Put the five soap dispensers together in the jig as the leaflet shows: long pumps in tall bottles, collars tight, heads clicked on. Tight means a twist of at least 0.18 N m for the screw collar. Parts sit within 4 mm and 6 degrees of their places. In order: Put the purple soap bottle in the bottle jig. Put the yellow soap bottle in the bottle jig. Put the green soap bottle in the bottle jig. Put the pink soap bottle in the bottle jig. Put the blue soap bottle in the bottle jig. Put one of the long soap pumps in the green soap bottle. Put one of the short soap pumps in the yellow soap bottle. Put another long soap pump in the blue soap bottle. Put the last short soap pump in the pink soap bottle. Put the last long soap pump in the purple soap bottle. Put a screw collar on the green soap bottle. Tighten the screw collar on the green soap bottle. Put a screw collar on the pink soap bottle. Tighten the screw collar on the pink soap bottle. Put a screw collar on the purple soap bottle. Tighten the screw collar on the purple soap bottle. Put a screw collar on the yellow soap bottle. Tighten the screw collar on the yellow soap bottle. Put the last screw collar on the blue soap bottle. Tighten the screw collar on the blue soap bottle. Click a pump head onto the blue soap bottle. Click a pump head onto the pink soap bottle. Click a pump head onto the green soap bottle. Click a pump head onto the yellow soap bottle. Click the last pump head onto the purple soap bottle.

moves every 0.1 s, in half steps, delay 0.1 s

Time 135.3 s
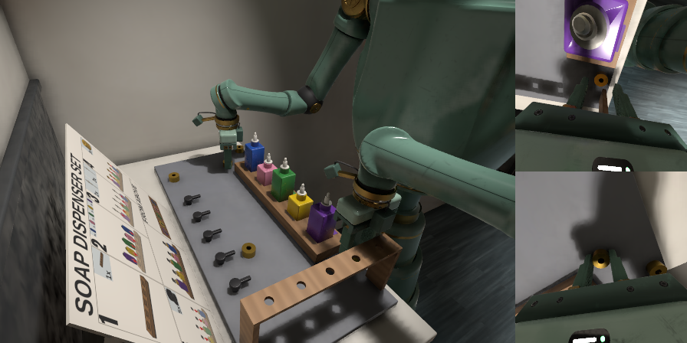C533 R481621443500600500485500599029e545577477 L552611350500600500588500547045e599546295

hold
hold
L501508498
L501516498
L501522498
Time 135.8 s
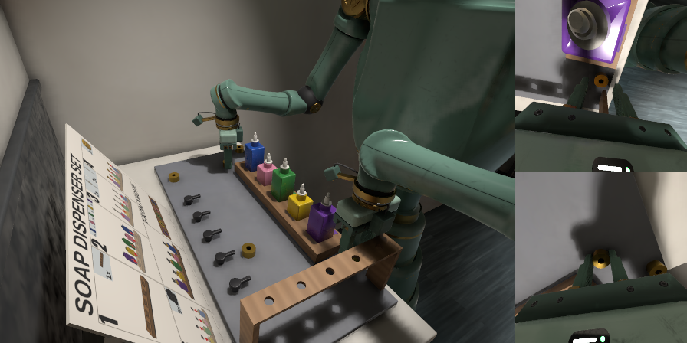C533 R481621443500600500485500599029e545577477 L552613349500600500588500547045e599547295

L500526500
L500528500
L500528500
L500524500
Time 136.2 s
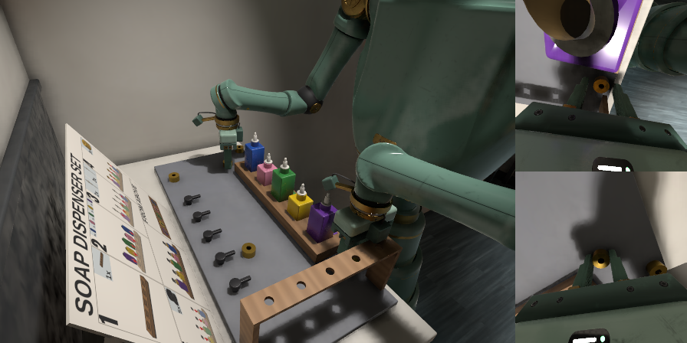C533 R481621443500600500485500599029e545577477 L552618349500600500588500547045e600549297

L500518500
L502510501
hold
L500500500
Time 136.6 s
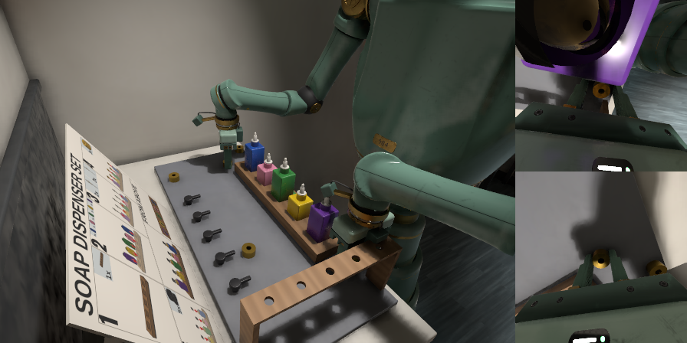C533 R481621443500600500485500599029e545577477 L552621349500600500588500547045e601551298

hold
L500500500500498500460
L500498500500498500460
L500498500500500500470
hold
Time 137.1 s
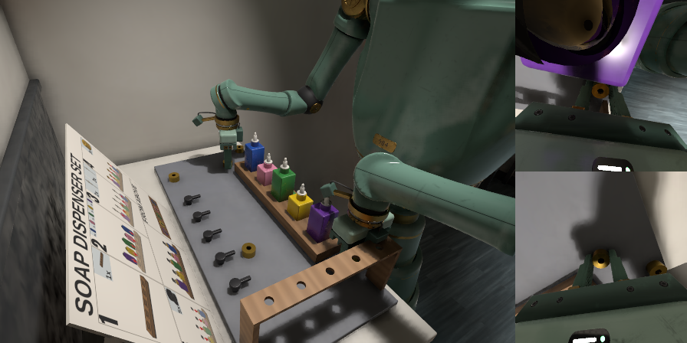C533 R481621443500600500485500599029e545577477 L552621349500600500588500548029e601551298

hold
hold
R500488500
R500474500
R500458500
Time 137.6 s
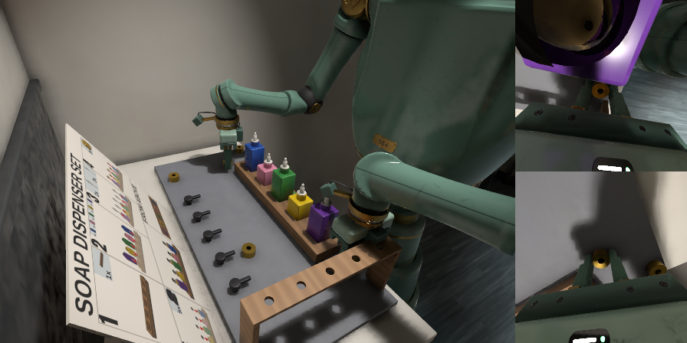C533 R481620443500600500485500599029e544577477 L552621349500600500588500548029e601551298

R501446498
R501440493500494500500e475488508
R503438484500486500500e456472536
R505436475501476498500e437456556
